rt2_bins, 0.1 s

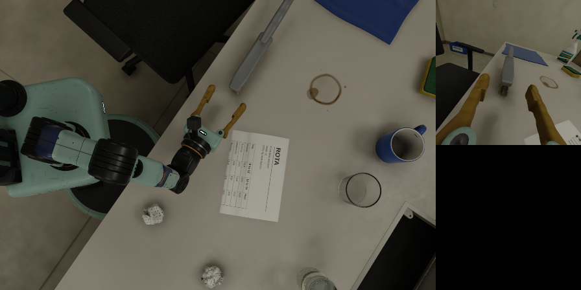R 448 34 73, 66 72 -20, 74 -68 0, 70. Camera 397 -168 1000, 1 11 -99, 98 -19 -1

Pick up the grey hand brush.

0 133 134 124 128 128 128 77
